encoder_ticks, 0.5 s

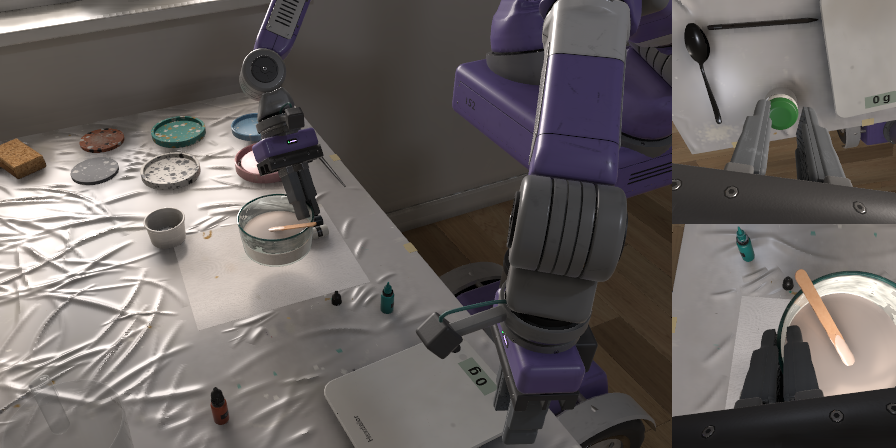R joints 18 63 23 85 -1 39 73, 515 -17 105, -5 64 -76, 98 19 10, 8. L joints 3 55 -58 64 32 66 108, 499 479 198, 0 0 -100, -38 -92 0, 26. Torso joints 255. Camera 789 741 704, -31 -72 -62, -91 40 -1
2249,2765,2313,3018,2032,2488,2879,8,2085,2674,1392,2781,2408,2796,3272,26,255

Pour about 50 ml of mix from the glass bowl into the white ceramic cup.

2257,2744,2333,3034,2017,2491,2899,0,2085,2673,1391,2783,2408,2795,3271,26,255
